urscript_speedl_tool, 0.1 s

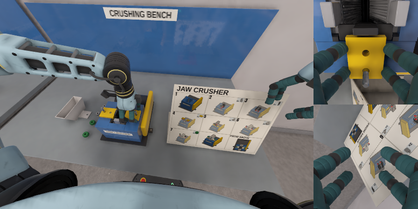R 355 231 173, 1 100 0, -42 0 91, 36, tips 19 -26 131, 19 26 131, -19 26 131, -19 -26 131. L -105 385 242, 0 100 0, 14 0 99, 42, tips 18 29 130, 19 -29 131, -19 -29 130, -19 29 131. Camera 545, 0 80 61, 100 0 0

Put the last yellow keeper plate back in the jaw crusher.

speedl(in_tool([0.000, 0.000, 0.000, 0.00, 0.00, 0.00]), a=5) # right
rq_move(171) # right
set_thumb([0.000, 0.000, 0.000]) # right
set_index([0.000, 0.000, 0.000]) # right
set_middle([0.000, 0.000, 0.000]) # right
set_ring([0.000, 0.000, 0.000]) # right
speedl(in_tool([0.001, 0.000, 0.012, 0.00, 0.00, 0.00]), a=5) # left
rq_move(192) # left
set_thumb([0.000, 0.000, 0.000]) # left
set_index([0.000, 0.000, 0.000]) # left
set_middle([0.000, 0.000, 0.000]) # left
set_ring([0.000, 0.000, 0.000]) # left
